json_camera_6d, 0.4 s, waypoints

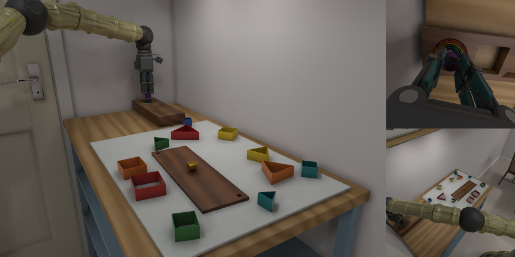R -208 -179 1332, 2 94 33, 33 30 -90, 28. Base. Camera 358, -2 -95 -32
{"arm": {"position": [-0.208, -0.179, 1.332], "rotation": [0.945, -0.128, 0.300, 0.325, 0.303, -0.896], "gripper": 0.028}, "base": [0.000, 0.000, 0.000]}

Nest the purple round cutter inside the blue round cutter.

{"arm": {"position": [-0.211, -0.151, 1.340], "rotation": [0.945, -0.126, 0.301, 0.326, 0.298, -0.897], "gripper": 0.024}, "base": [0.000, 0.000, 0.000]}
